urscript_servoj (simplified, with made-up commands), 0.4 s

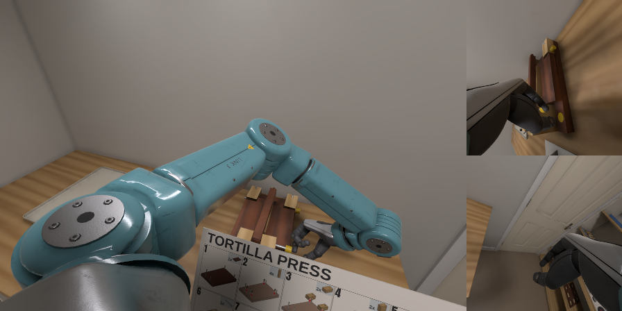R joints 88 44 -46 125 71 -115 65, 419 -201 404, 0 0 -100, 100 0 0, 7, tips 15 31 124, 15 63 125, 7 44 74. L joints 90 31 -117 86 79 -106 125, 416 305 93, -48 11 -87, -22 -98 0, 7, tips 15 -31 125, 15 -61 125, 7 -44 75. Torso joints 395. Base. Head 60 31. Camera 86 78 615, 43 74 -52, 87 -50 0
right: servoj([1.5391, 0.7760, -0.7960, 2.1885, 1.2428, -2.0058, 1.1346])
right: rq_move(237)
right: set_thumb([0.015, 0.031, 0.124])
right: set_index([0.015, 0.063, 0.125])
right: set_middle([0.007, 0.044, 0.074])
left: servoj([1.5745, 0.5340, -2.0379, 1.4980, 1.3780, -1.8579, 2.1771])
left: rq_move(236)
left: set_thumb([0.015, -0.031, 0.125])
left: set_index([0.015, -0.061, 0.125])
left: set_middle([0.007, -0.044, 0.075])
set_torso([0.395])
set_base([0.000, 0.000, 0.0000])
set_head([1.0482, 0.5445])

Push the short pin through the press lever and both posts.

right: rq_move(236)
left: servoj([1.5826, 0.6088, -2.0504, 1.5811, 1.3568, -1.8539, 2.1918])
left: rq_move(234)
left: set_thumb([0.015, -0.031, 0.124])
left: set_index([0.015, -0.063, 0.126])
left: set_middle([0.007, -0.044, 0.074])
